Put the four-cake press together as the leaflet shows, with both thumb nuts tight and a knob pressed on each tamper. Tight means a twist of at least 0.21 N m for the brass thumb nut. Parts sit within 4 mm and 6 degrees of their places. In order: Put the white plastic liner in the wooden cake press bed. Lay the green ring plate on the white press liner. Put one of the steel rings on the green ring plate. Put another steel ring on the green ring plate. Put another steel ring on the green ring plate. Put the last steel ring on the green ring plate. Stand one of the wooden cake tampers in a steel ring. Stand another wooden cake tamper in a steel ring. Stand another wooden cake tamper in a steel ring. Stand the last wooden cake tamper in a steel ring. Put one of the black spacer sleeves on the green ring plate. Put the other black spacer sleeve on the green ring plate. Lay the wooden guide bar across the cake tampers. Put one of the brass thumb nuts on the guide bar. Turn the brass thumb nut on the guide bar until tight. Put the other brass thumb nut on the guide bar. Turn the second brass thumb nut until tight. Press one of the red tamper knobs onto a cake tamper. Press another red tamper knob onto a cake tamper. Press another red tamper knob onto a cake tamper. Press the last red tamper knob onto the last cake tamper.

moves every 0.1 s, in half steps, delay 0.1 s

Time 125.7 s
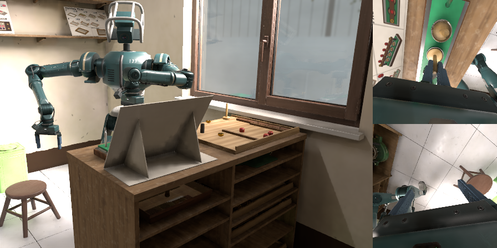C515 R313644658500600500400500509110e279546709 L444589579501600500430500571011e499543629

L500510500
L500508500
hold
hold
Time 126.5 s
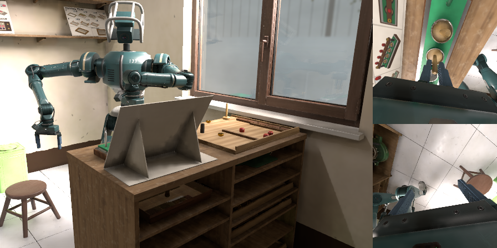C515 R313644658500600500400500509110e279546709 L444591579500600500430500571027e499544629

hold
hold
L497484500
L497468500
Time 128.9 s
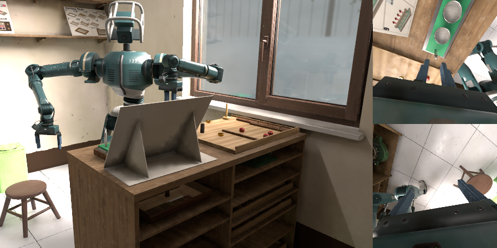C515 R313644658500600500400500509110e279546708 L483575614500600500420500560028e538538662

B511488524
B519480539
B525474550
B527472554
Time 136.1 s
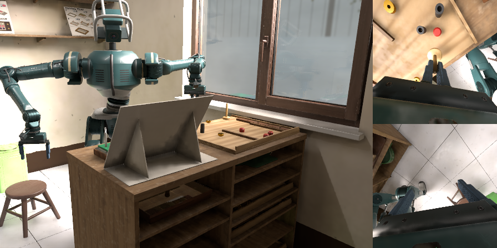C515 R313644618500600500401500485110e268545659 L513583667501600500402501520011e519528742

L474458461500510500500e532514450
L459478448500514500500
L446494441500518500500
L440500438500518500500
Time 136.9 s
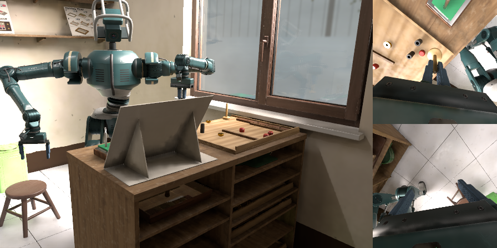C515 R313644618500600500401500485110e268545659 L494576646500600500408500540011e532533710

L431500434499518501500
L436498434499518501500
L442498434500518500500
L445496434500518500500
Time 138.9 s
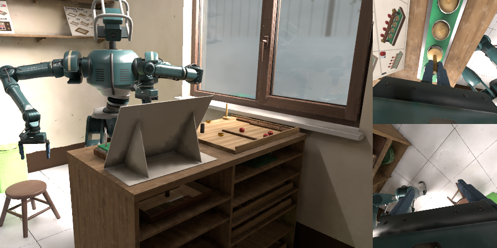C515 R313644618500600500401500485110e268544658 L458582592500600499430501571011e511538644

hold
hold
L500502500
L499504501
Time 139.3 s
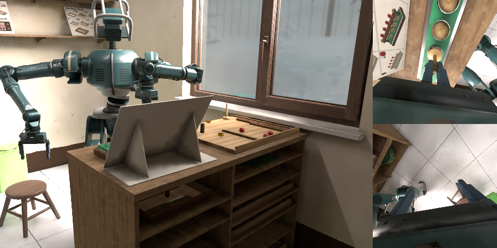C515 R313644618500600500401500485110e268544658 L458582592500600499430501571011e511538644

L499506501
L500506500
L500508500
L500510500
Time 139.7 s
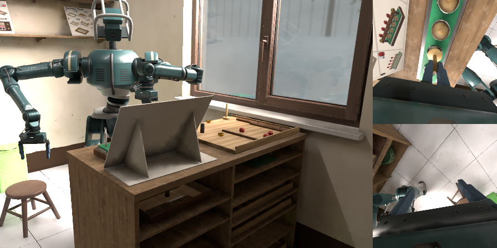C515 R313644618500600500401500485110e268544658 L458584592500600499430501571011e511539644

L499510499
L499508499
L500506500
L500502500
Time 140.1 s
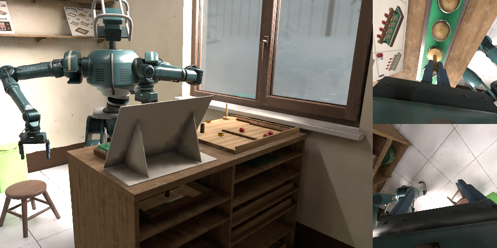C515 R313644618500600500401500485110e268544658 L458586591500600499430501571011e511540644

hold
hold
L500502500
L500506500
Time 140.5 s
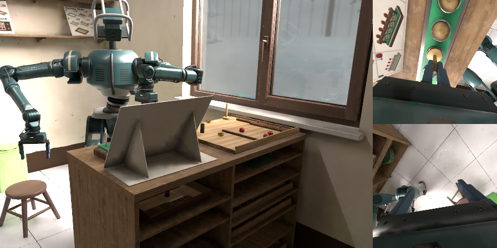C515 R313644618500600500401500485110e268544658 L458586591500600499430501571011e511540644

L499510501
L497512500
L499512499
L501512499
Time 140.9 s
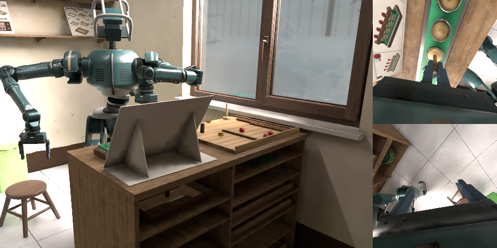C515 R313644618500600500401500485110e268544658 L457588592500600499430501571011e511540644

L501510499
L500508500
hold
hold
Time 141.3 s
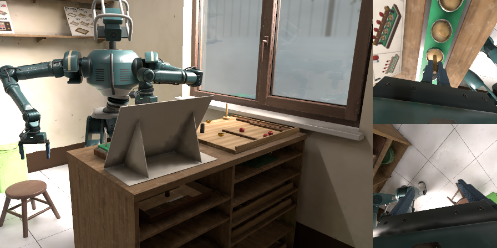C515 R313644618500600500401500485110e268544658 L457590591500600499430501571011e511541644

hold
L500500500500500500517
hold
hold
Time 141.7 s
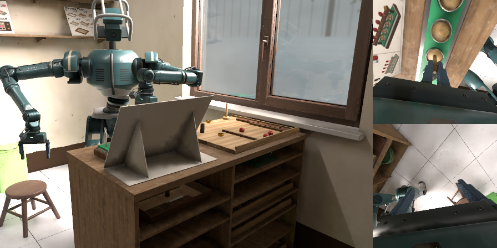C515 R313644618500600500401500485110e268544658 L457590591500600499430501571016e510541644

hold
hold
hold
hold
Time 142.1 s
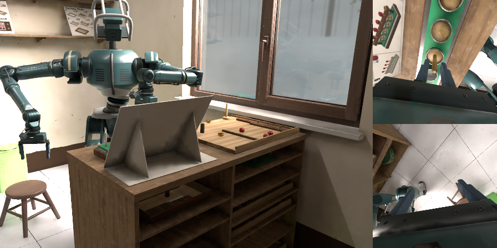C515 R313644618500600500401500485110e268544658 L457590591500600499430501571028e510541644

hold
L500484500
L500468500
L501452501
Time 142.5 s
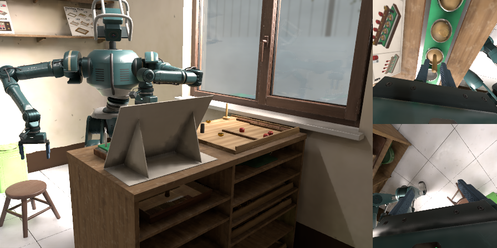C515 R313644618500600500401500485110e268544658 L457588591500600499430501571028e510540644

L507444504
L531450526500496500500
L556464549500492500500
L571480565501486501500
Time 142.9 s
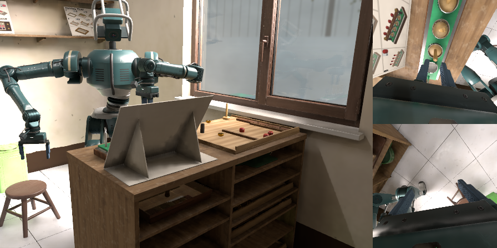C515 R313644618500600500401500485110e268544658 L462577595500600499428501570028e516536649

L575492569501480501500
L573500574501478499500
L572502578501478499500
L572500575501478501500
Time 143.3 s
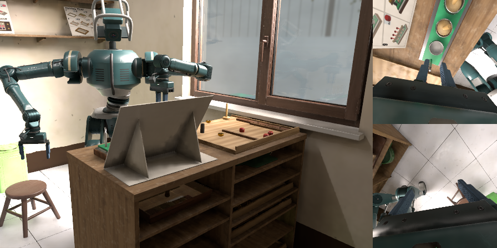C515 R313644618500600500401500485110e268544658 L477576611501600499419501559028e527536669

L572500569501476501500
L571502568501476499500
L571504568501478499500
L571504571501478501500
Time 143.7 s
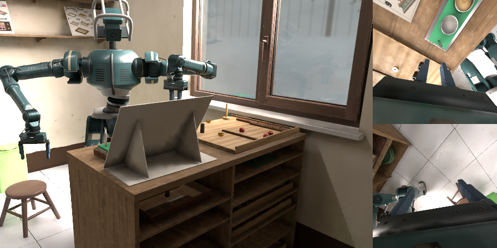C515 R313644618500600500401500485110e268544658 L491576624500600499411501546028e532535686

L569504572501478501500
L568504574501478499500
L568502574501478499500
L566498572500478500500e477494600
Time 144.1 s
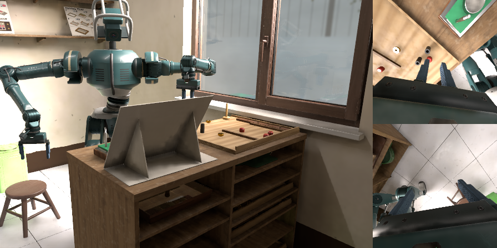C515 R313644618500600500401500485110e268544658 L508577642500600500404500528028e531532716

L566496572500478500500
L565498573501476499500
L562498576501476499500e463496583
L559502579500476500500
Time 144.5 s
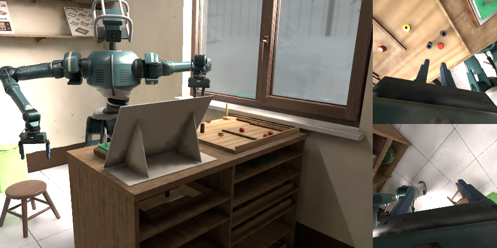C515 R313644618500600500401500484110e268545659 L520576656500600499401500514028e526531731

L558502580500476500500
L556500582503476500500
L556498582501476499500e456502556
L552500583500476500500
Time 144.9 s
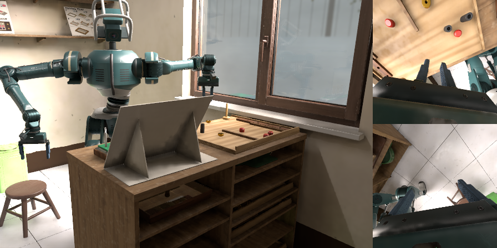C515 R313644618500600500401500485110e268545658 L532576674500600500400500496028e516530747

L549502586500476500500
L551502587501476499500
L553500585501476499500e464504532
L553498587500474500500
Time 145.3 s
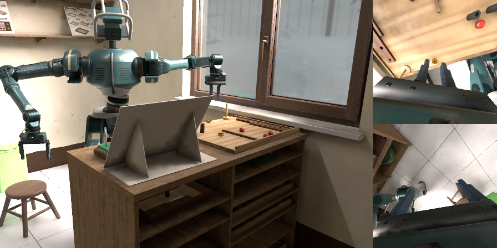C515 R313644618500600500401500484110e269544658 L543576693500600500403500478028e506530757

L552498592500474500500
L549500592501476499500
L548504587501476499500e480504514
L545506582500478500500
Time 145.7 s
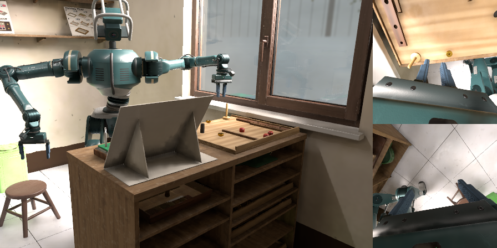C515 R313644618500600500401500485110e269544658 L555576715500600500409500458028e498530763

L538506574500480500500
L530512557501486499500
L523522539501490499500
L518530524
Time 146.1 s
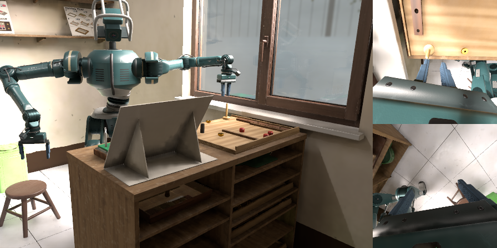C515 R313644618500600500401500485110e268544658 L562578728500600500415500447028e497531764

L514534514
L510528507
L504518504e501514499
Re500500500 L503510503
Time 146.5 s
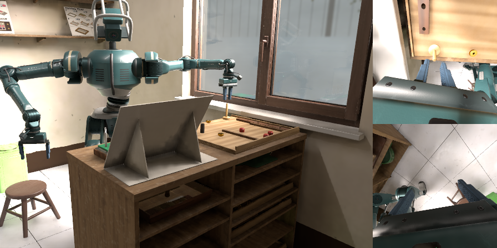C515 R313644618500600500401500485110e268544658 L565585732500600500416500445028e497532764

Le500504500
L500500500
hold
hold
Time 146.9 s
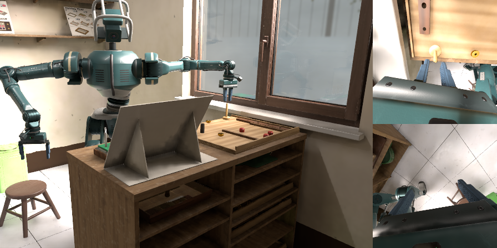C515 R313644618500600500401500485110e268545659 L566586732500600500416500445028e497534764

hold
L500508500
L499516499
L500522497
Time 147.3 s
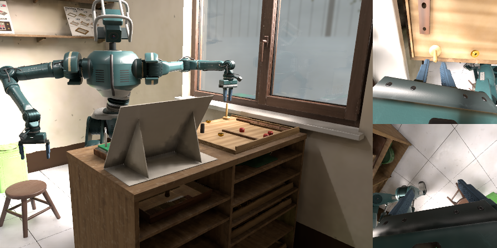C515 R313644618500600500401500485110e268545659 L565587732500600500416500445028e497534764

L503526497500500500503
L503532497
L500534500500500500496
L499530501
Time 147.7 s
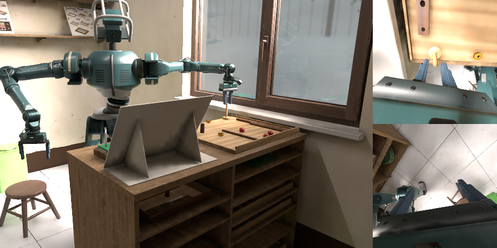C515 R313644618500600500401500485110e268545659 L566593732500600500416500445031e497536763

L499522501500500500496
L500516500
L500512500
hold
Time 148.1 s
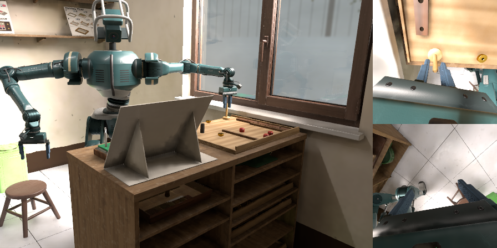C515 R313644618500600500401500485110e268545659 L566598732500600500416500445026e497537763

hold
hold
L501500499500500500493
L500500500
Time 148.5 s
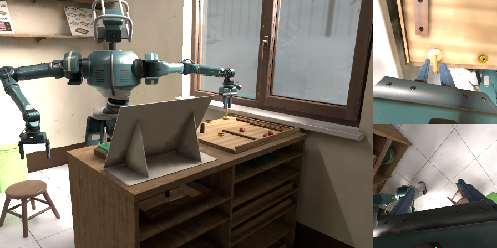C515 R313644618500600500401500485110e268545659 L566598732500600500416500445026e497537763

hold
hold
L500500500500500500493
hold
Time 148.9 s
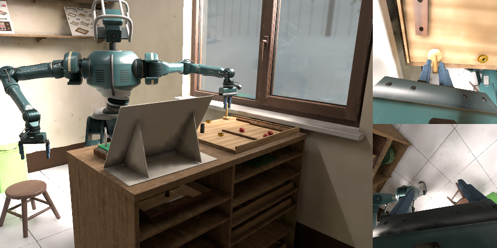C515 R313644618500600500401500485110e268545659 L566598732500600500416500445019e497537763

L500500500500500500496
hold
L500500500500500500496
hold
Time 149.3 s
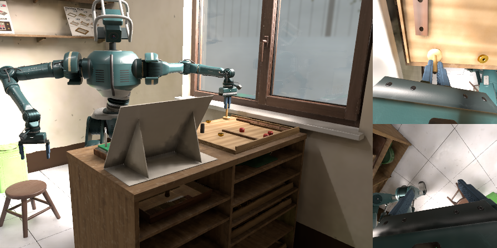C515 R313644618500600500401500485110e268545659 L566598732500600500416500445011e497537763

hold
L499484499e500502500
L499466499
L497450497
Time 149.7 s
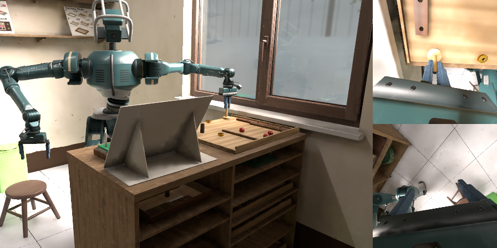C515 R313644618500600500401500485110e268545659 L565597732500600500416500445011e497538764

L493440493
L486436480500504500500
L475440463500510500500e500482500
Re499502501 L464458440501518501500
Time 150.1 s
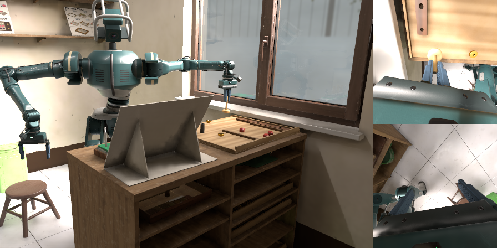C515 R313644618500600500401500485110e268545659 L564585730501600500416500446011e497532764

L455478421500522500500e509496495
Re500504503 L448484411499524501500
L448482408499524501500
L450484410499524501500
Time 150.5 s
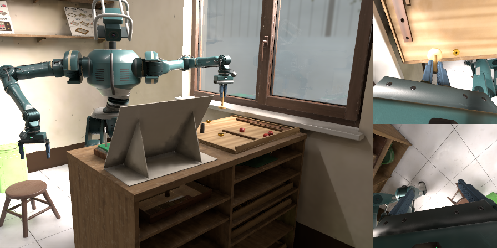C515 R313644618500600500401500485110e268545659 L554578712501600500408501462011e500532762

L451482411500524500500
L449484413500524500500
L448482411499524501500
L448478411499524501500
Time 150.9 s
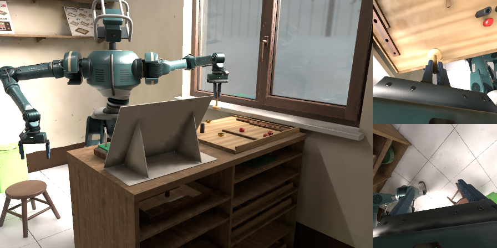C515 R313644618500600500401500485110e268545659 L543574692501600500402501479011e507529756

L449478413500526500500e545478451
L447482415500526500500
L444486418499524501500
L445486417499524501500
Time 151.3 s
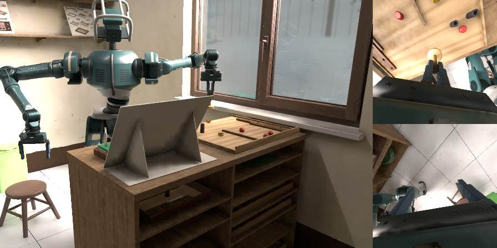C515 R313644618500600500401500485110e268545659 L532569673501600500400501498011e517527744

L445486417500526500500
L439486417500526500500
L437486419500526500500
L437488422499526501500
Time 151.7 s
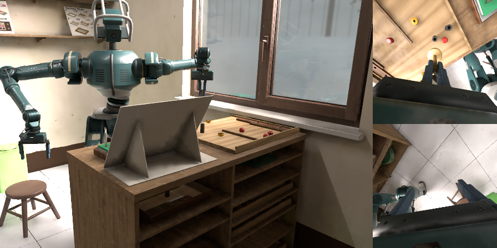C515 R313644618500600500401500485110e268545659 L519566655501600500401501517011e528529725

L434490425499526501500
L431490428500526500500
L429490429500526500500
L429490426500526500500
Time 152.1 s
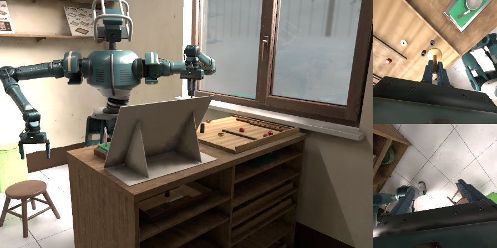C515 R313644618500600500401500485110e268545659 L505564639501600500407501536011e533534700

L431490425500526500500e490518380
Re500500500 L431490425499526501500e481502388
L429490426499526501500e475484399
Re497504503 L428488428500528500500e468470406
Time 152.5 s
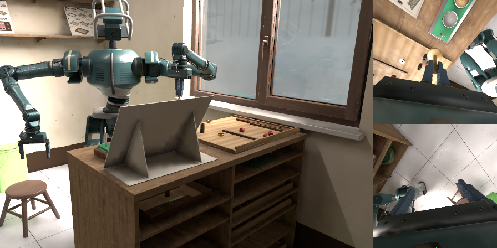C515 R313644618500600500401500485110e268545658 L490562623500600500415500553011e530536676

L426490429500526500500e464458416
L433502436499522501500e465462431
L445512445499520501500
L464538465499514501500
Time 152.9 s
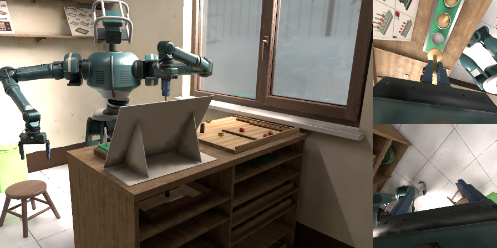C515 R313644618500600500401500485110e268545659 L475560608500600500427500568011e522528659

L481562483
L494566497499502501500e504520504
Re500502503 L501562504
L503554503
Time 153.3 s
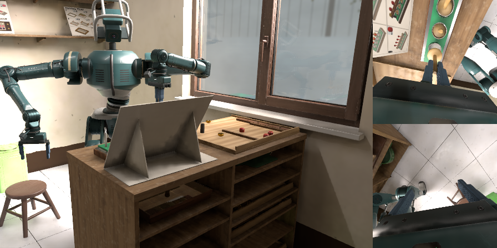C515 R313644618500600500401500485110e268545658 L471573604500600500430500572011e522533659

L501546501
L500532500
L499522499
hold
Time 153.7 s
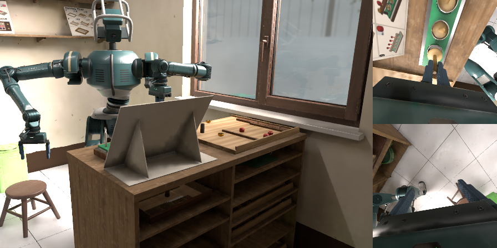C515 R313644618500600500401500485110e268545659 L471582605500600500430500571011e522536659

L500502500
hold
hold
L499502499
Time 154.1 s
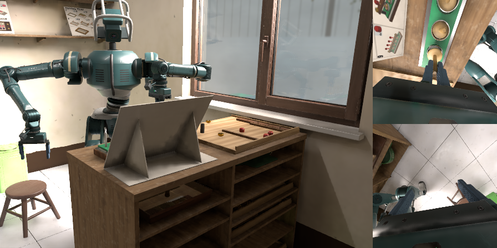C515 R313644618500600500401500485110e268545659 L471583605500600500430500571011e522536659

L497504497
L497506497
L499508499
L500510500
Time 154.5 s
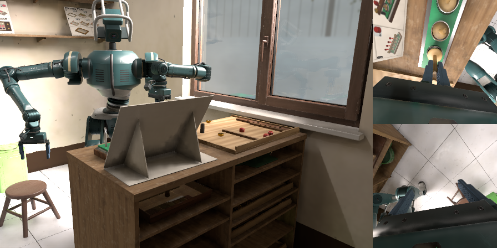C515 R313644618500600500401500485110e268545659 L471583604500600500430500571011e522537659

L501510499
L501510499
L500510500
hold
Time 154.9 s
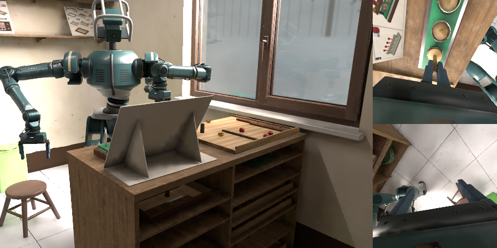C515 R313644618500600500401500485110e268545659 L471585604500600500430500571011e522537659

hold
hold
L500504500
L500508500
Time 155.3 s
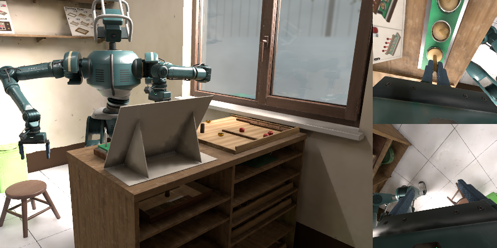C515 R313644618500600500401500485110e268545659 L471586604500600500430500571011e522538659

L501512501
L501512501
L500512500
L499512499
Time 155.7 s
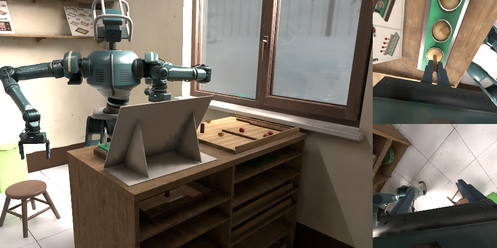C515 R313644618500600500401500485110e268545659 L471588604500600500430500571011e522539659

L500510500
L500508500
hold
hold
